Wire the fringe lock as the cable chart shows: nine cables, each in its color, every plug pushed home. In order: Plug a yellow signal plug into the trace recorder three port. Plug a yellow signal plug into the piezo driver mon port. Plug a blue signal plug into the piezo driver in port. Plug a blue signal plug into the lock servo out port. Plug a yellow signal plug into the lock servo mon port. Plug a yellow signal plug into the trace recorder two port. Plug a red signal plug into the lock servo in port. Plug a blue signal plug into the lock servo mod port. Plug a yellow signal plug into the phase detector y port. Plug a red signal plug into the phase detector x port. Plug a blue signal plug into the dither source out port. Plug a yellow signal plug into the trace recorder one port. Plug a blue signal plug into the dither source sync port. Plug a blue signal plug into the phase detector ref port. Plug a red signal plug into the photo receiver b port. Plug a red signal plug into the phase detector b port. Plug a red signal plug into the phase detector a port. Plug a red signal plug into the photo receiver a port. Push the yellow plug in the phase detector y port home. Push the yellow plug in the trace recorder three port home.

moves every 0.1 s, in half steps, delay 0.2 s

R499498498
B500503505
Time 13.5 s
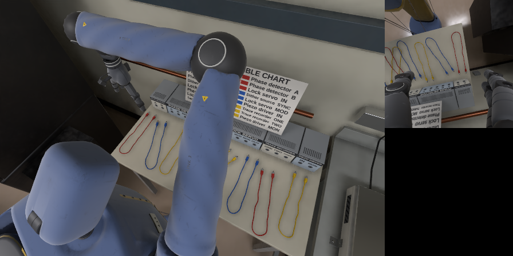C557 R417662399499600501429499570152t500408677i515590678m485590678e506572335

B498511519
B496521536
B494530551
R488502503 B493535560
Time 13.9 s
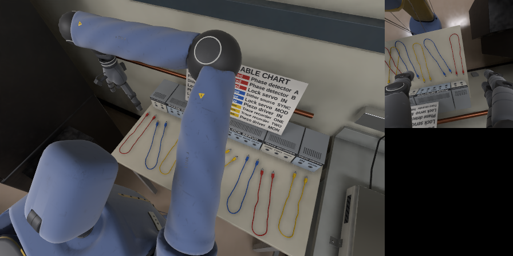C557 R410662400498600501426498568152t500408677i515590678m485590678e503572338

B493536562
B494534557
B495528547
B497518531
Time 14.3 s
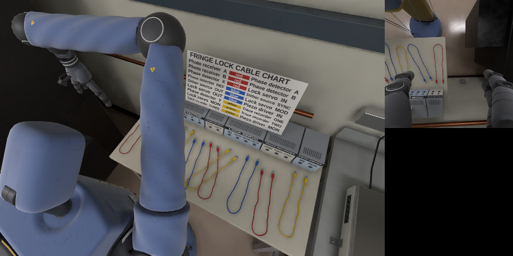C557 R370662404499600500416499554152t500408677i515590678m485590678e474572358

hold
hold
hold
hold
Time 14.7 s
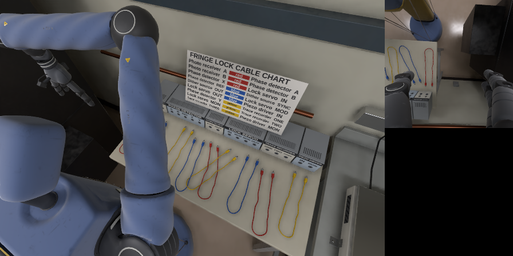C557 R354662403500600500412499547152t500408677i515590678m485590678e458572367

hold
hold
hold
hold
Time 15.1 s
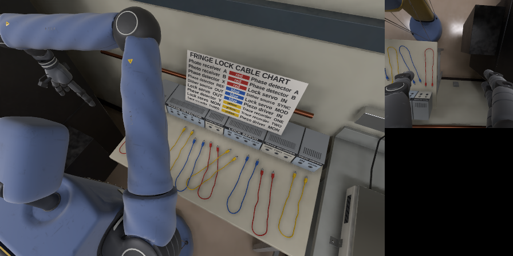C557 R354662403499600500412499547152t500408677i515590678m485590678e457572367

hold
R501492497
R498480497e501484502
R498462497e501466502
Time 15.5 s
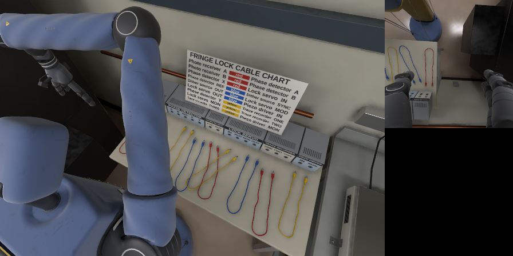C557 R354662403499600500412499547152t500408677i515590678m485590678e458572367

R501450497e502454499
R501448497e502456499
R501450497e502458499
R501456497e501462502
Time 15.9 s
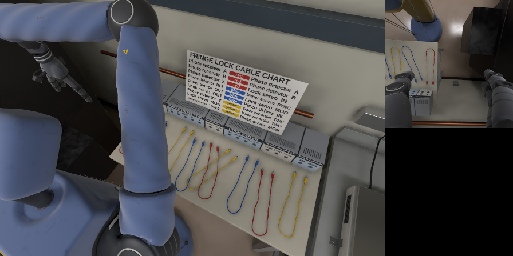C557 R354654403499600500412499547152t500408677i515590678m485590678e457566367

R501468497e503468505
Re503482508
hold
hold
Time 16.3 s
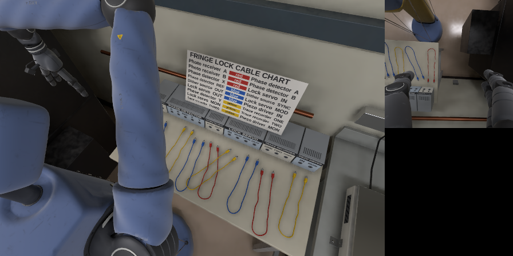C557 R354646403499600500412499547152t500408677i515590678m485590678e457557367

hold
hold
hold
hold
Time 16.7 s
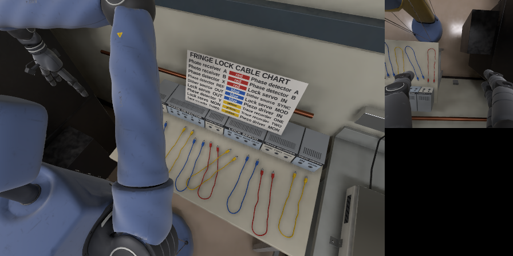C557 R354646403499600500412499547152t500408677i515590678m485590678e458556368

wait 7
R521502491t500504500i500496500m500496500e522486490
R545508484t500512500i500488500m500488500e547468476
R573514480e568450462
R593520477t500510499i500489499m500489499e579440449
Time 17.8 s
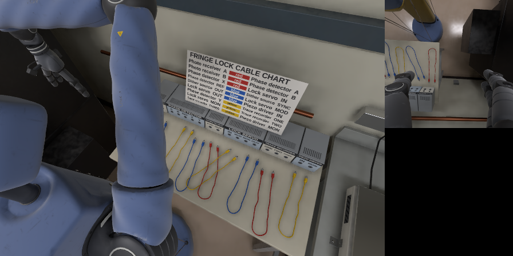C557 R357647403499600500412499547152t500411677i515588678m485588678e459555367

R604524472t500508499i500489499m500489499e586440442
R605526466498498501500t500507500i500489500m500489500e594466457
R602526465t500506500i500488500m500488500e600496477
R599530468t500506500i500487500m500487500e601512485
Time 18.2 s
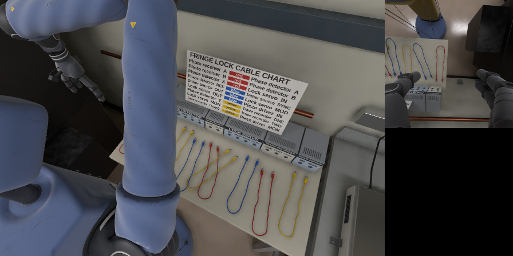C557 R377652398500600501412499547124t500425676i515572678m485572678e474543356

R597532469500500500500t500507500i500488500m500488500
R595532465t500508500i500488500m500488500
R596526464499498498500t500509500i500488500m500488500e593514474
R601524464t500509500i500488495m500488495e592510465
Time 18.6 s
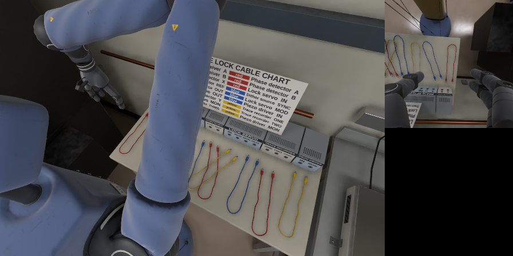C557 R399659391498600501411498546102t500432677i515557678m485557678e496543351

R603524463t500509500i500488490m500488490e594514461
R600526462t500510500i500487483m500487483e593520459
R599528468t500510500i500488487m500488487e589520457
R598528470t500511494i500489492m500489492e585522455
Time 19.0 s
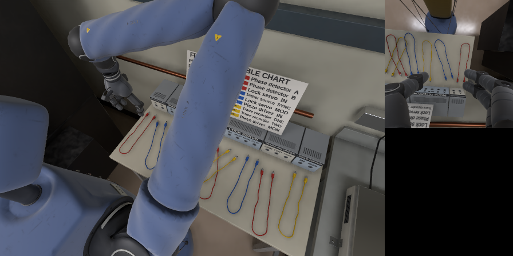C557 R422665383498600501411498546075t500443677i515541671m485541671e517546344

R598528470499498498500t500512488i500490498m500490498e586524452
R597528469t500512484i500488499m500488499e585526448
R599530468t500512488i500493500m500493500e584528442
R599530468t500510493i500495500m500495500e580530437
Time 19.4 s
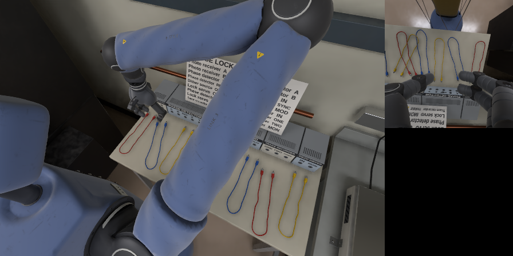C557 R444672376498600500411498545046t500458669i515527660m485527660e537551333

R599528468t500507497i500496500m500496500e578530433
R598524470501498497500t500506499e575532433
R596528472t500505500e573536429
R596532472t500507500e569540427
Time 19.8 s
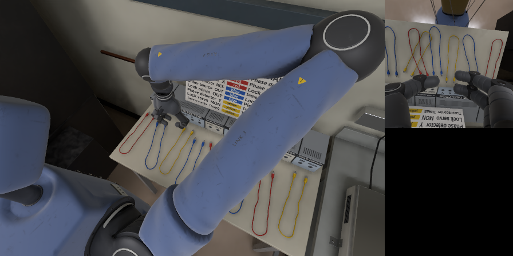C557 R466679369498600500411498545027t500470658i515520660m485520660e555557319

R595530470e567540424
R594526468t500505500e562538420
R596528467t500501500i500499500m500499500e560542417
R599530468t500502499i500497499m500497499e558546413
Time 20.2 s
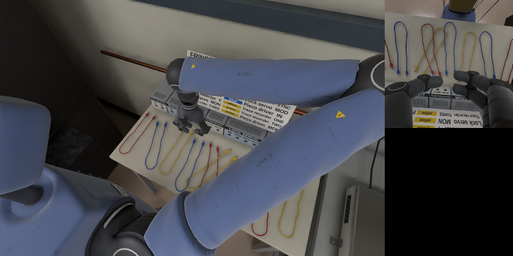C557 R488685363498600501410498544018t500477658i515518660m485518660e570565303

R598528470499498498500t500501500i500499500m500499500e552546412
R598526473t500502500i500501500m500501500e546546414
R598520473e542546412
R602518473501500497500e538544405
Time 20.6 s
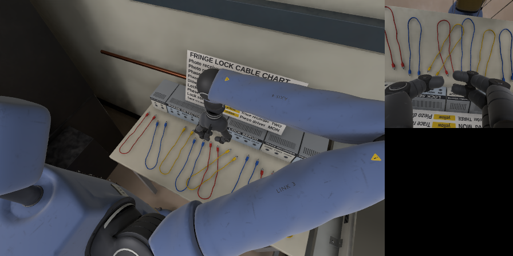C557 R510692356498600500410498543015t500479658i515517660m485517660e582574284

R603522470e533546408
R599526468e527548415
R597526469e524548417
R599526468501498497500e519550417
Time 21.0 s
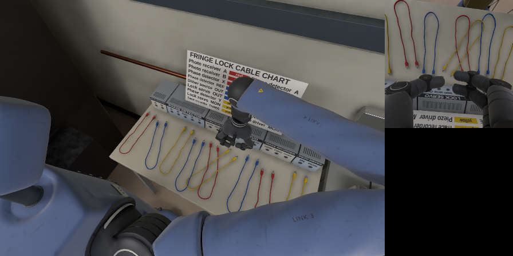C557 R533698350498600500410498543015t500480658i515518660m485518660e590584265

R600528469e515548422
R601530471e513548429
R601528471e509546434
R601526471e507542438
